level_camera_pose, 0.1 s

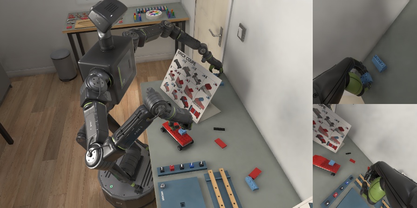R 60 736 648, 0 100 0, 92 0 40, 0, tips 17 37 106, 18 57 108, 6 43 74, -10 40 66, -22 39 60. L 373 1026 1406, 1 100 0, -97 0 24, 25, tips 15 -27 124, 22 -68 125, 5 -67 125, -9 -41 57, -21 -41 52. Base. Camera 1061, -3 68 74, 100 5 0
R515684412500600500592500540000t500500500i500500500m500500500r500500500l500500500 L593756601501600500403500524025t500500500i500500500m500500500r500500500l500500500 B500500500

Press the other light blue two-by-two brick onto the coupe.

Rt500499501l501500500 L593746602500600500403500524010t505458479i498524491m500522490r499499499
